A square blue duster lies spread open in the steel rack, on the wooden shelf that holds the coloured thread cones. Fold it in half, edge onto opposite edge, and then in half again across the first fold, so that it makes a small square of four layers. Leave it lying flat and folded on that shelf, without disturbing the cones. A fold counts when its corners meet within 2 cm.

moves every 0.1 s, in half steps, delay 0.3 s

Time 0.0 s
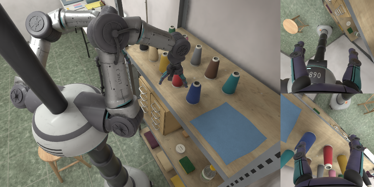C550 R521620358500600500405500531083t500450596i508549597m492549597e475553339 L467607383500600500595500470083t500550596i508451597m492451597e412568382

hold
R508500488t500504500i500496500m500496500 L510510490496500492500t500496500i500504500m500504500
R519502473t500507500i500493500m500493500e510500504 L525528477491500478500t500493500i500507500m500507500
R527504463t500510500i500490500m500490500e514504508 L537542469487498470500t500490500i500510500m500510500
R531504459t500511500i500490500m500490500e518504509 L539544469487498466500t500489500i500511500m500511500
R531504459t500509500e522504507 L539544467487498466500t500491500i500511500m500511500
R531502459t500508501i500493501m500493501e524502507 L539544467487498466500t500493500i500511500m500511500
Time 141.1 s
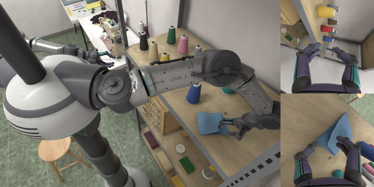C550 R566644319467591523425459552035t500476596i508523597m492523597e539572324 L459617394595531499531405500025t500519596i508482597m492482597e365586394

Rt500541489i500486504m500486504
Rt500531488
Ri500494500m500494500
Rt500508495m500495499
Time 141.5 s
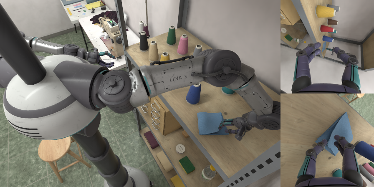C550 R566644319467591523425459552004t500501598i508517602m492516602e539572324 L459617394595531499531405500025t500519596i508482597m492482597e365586394

Rt500505496i500489496m500490496
Rt500497500i500488487m500488487
Rt500490502i500489475m500490475
Rt500488501i500494470m500495473
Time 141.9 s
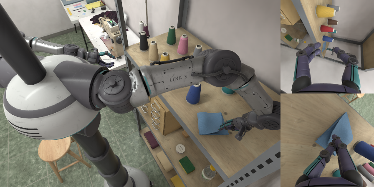C550 R566644319467591523425459552000t500515594i508515604m492515603e539572325 L459617394595531499531405500025t500519596i508482597m492482597e365586394

Rt500490502i500502478m500501478
Rt500489504m500502488
Rt500489507i500499491m500500490
Rt500491505i500500494
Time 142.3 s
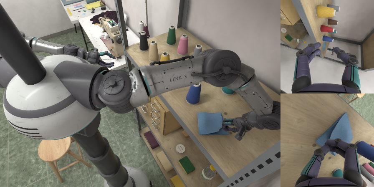C550 R566644319467591523425459552000t500515589i508505583m492506584e539572325 L459617394595531499531405500025t500519596i508482597m492482597e365586394

Rt500495502i500491502m500491502
Ri500498506m500497506
Ri500507508m500506508
Ri500514509m500513509
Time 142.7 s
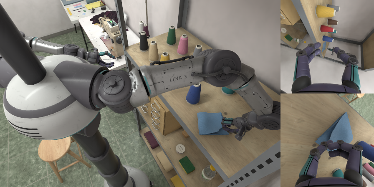C550 R566644319467591523425459552000t500505594i508506574m492507573e539572325 L459617394595531499531405500025t500519596i508482597m492482597e365586394

Ri500512508m500511509
Ri500508507m500508507
Ri500506506m500506506
Ri500506506m500507506
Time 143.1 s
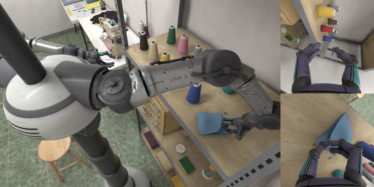C550 R566644319467591523425459552000t500502595i508512583m492511583e539572325 L459617394595531499531405500025t500519596i508482597m492482597e365586394

Ri500507505m500507505
Ri500507504m500507505
Ri500508504m500508504
Ri500508503m500508503
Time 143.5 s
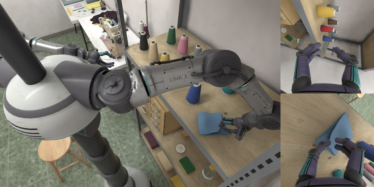C550 R566644319467591523425459552006t500502595i508520591m492520591e539572325 L459617394595531499531405500025t500519596i508482597m492482597e365586394

Ri500508503m500509503
R498498498500506500500i500508502m500509502
R494500496500518500500i500508502m500508502
R490502492500532500500i500509501m500509501e498484494
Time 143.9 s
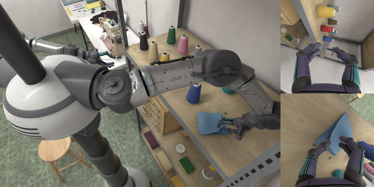C550 R566644319467591523425459552017t500502595i508531596m492530596e539572325 L459617394595531499531405500025t500519596i508482597m492482597e365586394

R488502492498538500500i500509500m500509500e500482492
R488502492498538500500i500509499m500509499
R488502492498536500500i500509498m500509498
R488502494500538498500
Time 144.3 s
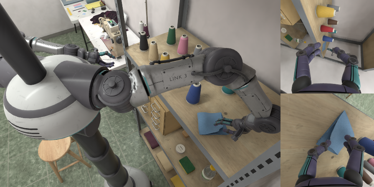C550 R565645318471591528434459563027t500502595i508540598m492540598e539570324 L459617394595531499531405500025t500519596i508482597m492482597e365586394

R488504494500538498500
R488504494498538500500
R486504494498538500500
R486504496498538500500
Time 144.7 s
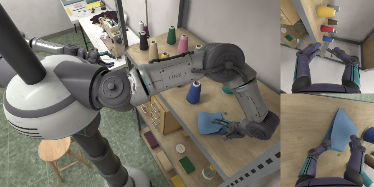C550 R563645317481592534454461579036t500502595i508549596m492549596e538567323 L459617394595531499531405500025t500519596i508482597m492482597e365586394

R484506495500536500500
R484506495500536500500
R486506496498538500500e498488492
R488506498498534500500
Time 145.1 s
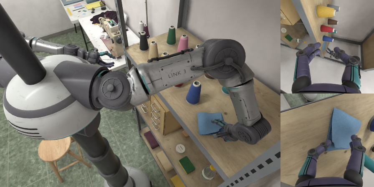C550 R560646316491592537478462590037t500502595i508550596m492550596e538564324 L459617394595531499531405500025t500519596i508482597m492482597e365586394

hold
R496500500500506500500
hold
hold
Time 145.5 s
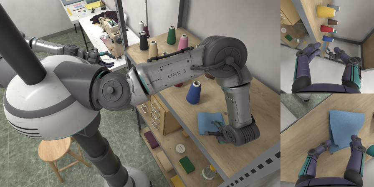C550 R558648315500593538500462593037t500502595i508550596m492550596e537562322 L459617394595531499531405500025t500519596i508482597m492482597e365586394

R506510506496498500500
R510520512494498500500
R507518516496500500500
R503508518
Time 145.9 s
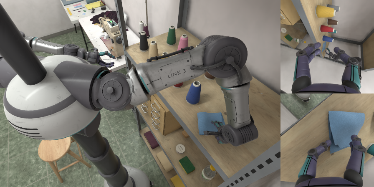C550 R557648315500593537501463593037t500502595i508550596m492550596e537562322 L459617394595531499531405500025t500519596i508482597m492482597e365586394

R501504518498500500500
R499502518
R499500518
R499498518
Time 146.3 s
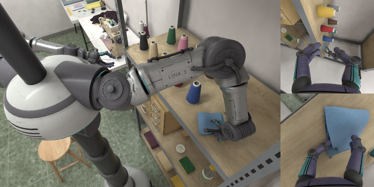C550 R559651319500594535501465594037t500502595i508550596m492550596e538564324 L459617394595531499531405500025t500519596i508482597m492482597e365586394

R499500518
R498500514
R498500508
hold
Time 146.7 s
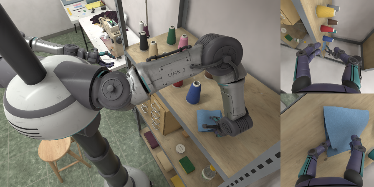C550 R559651323500594534501466594037t500502595i508550596m492550596e537563326 L459617394595531499531405500025t500519596i508482597m492482597e365586394

hold
hold
R500496500
R500492502
R500494508
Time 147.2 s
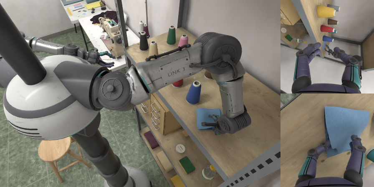C550 R559651324500594534501466594037t500502595i508550596m492550596e537563327 L459617394595531499531405500025t500519596i508482597m492482597e365586394

R500496512
R500498512
R500500512
R500500514
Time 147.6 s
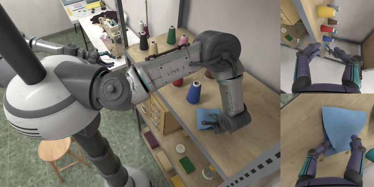C550 R559650325500594534501466594037t500502595i508550596m492550596e536562328 L459617394595531499531405500025t500519596i508482597m492482597e365586394

R500498512
R498498508
hold
R500500500
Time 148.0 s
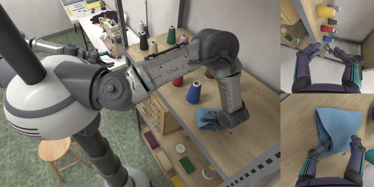C550 R559650328500594534501466594037t500502595i508550596m492550596e536562330 L459617394595531499531405500025t500519596i508482597m492482597e365586394

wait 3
R498498490
R499494482498500500500
R501490478496496500500
R503484480494492500500
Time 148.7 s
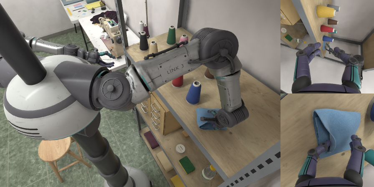C550 R558650329500594534501466594037t500502595i508550596m492550596e536562330 L459617394595531499531405500025t500519596i508482597m492482597e365586394

R507478482492488500500
R508474486492484500500
R506482492494488500500
hold
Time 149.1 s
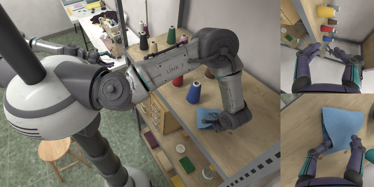C550 R559648325500595532498468595037t500502595i508550596m492550596e535561330 L459617393595531499531405500025t500519596i508482597m492482597e365586394

hold
hold
R504500488492500500500
R511500476482500497500
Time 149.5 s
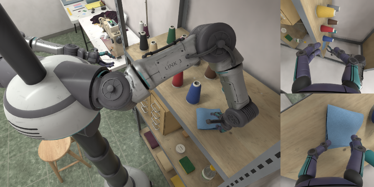C550 R560645323497596528491472596037t500502595i508550596m492550596e534559332 L459617394595531499531405500025t500519596i508482597m492482597e365586394

R513500470478500497500
R511500472480500497500
R507500482488500500500
hold
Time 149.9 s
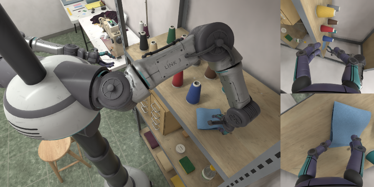C550 R561645320498598520491480598037t500502595i508550596m492550596e534560333 L459617394595531499531405500025t500519596i508482597m492482597e365586394

hold
hold
R504500504500486500500e502498494
R508500506498470500500
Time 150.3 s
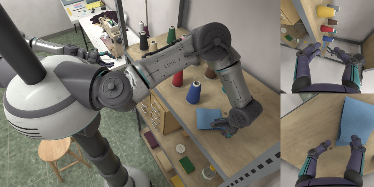C550 R563645316499599513491487599037t500502595i508550596m492550596e534562335 L459617394595531499531405500025t500519596i508482597m492482597e365586394

R510500508498462498500
R508500508500462498500
R508500510500462500500
R508500510498462500500
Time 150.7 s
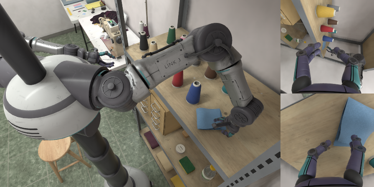C550 R564645318497599511473488596037t500502595i508550596m492550596e534562335 L459617394595531499531405500025t500519596i508482597m492482597e365586394

R510500510498462500500
R510500508500462500500
R510502508500462500500
R510502508498462498500
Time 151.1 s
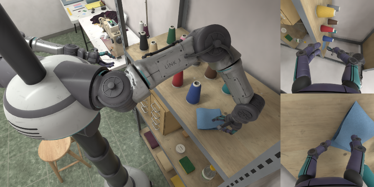C550 R566645320494599509448489585037t500502595i508550596m492550596e534563336 L459617394595531499531405500025t500519596i508482597m492482597e365586394

R510502508498462498500
R508504508500462498500
R508504506500464498500e502502494
R510504506498464498500e502504496
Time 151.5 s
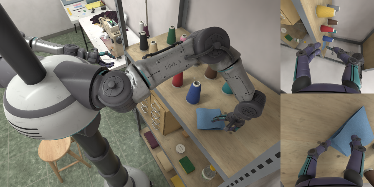C550 R568646322493600507426490567037t500502595i508550596m492550596e534565336 L459617394595531499531405500025t500519596i508482597m492482597e365586394

R510504506498462498500e502506498
R508504508500464498500
R504504504500478498500
hold
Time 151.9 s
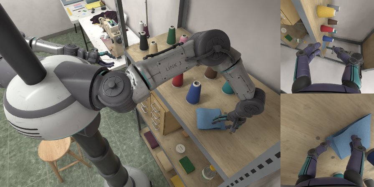C550 R570647323492600504412491547037t500502595i508550596m492550596e535566336 L459617393595531499531405500025t500519596i508482597m492482597e365586394

hold
R500498500
Rt500495501i500495501m500495501
Rt500488501i500490502m500490502
Ri500482503m500482503
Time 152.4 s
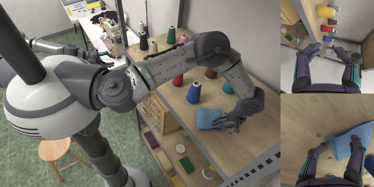C550 R570647324493600503407492535037t500502595i508550596m492550596e535567335 L459617394595531499531405500025t500519596i508482597m492482597e365586394

Ri500482502m500482502
Rt500497500i500484500m500484500
Ri500488498m500488498
Ri500492498m500492498
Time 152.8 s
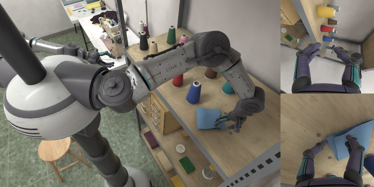C550 R571647324493600503407492535034t500492596i508538598m492538598e535567336 L459617394595531499531405500025t500519596i508482597m492482597e365586394

hold
hold
hold
R492502510500494502500i500499500m500499500
R487504520500490502500
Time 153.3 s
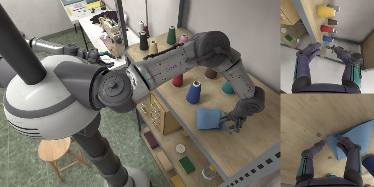C550 R570647324493600503407492535021t500491596i508523597m492523597e535567336 L459617394595531499531405500025t500519596i508482597m492482597e365586394

R487506520500490502500
R490508514500492502500
R494510508
R498510502
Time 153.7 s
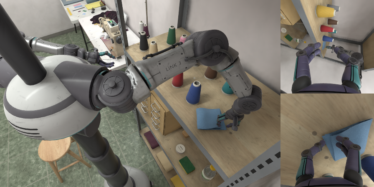C550 R569648326492600503405491531020t500491596i508522597m492522597e534566337 L459617394595531499531405500025t500519596i508482597m492482597e365586394

R500510500
R500510500
hold
hold
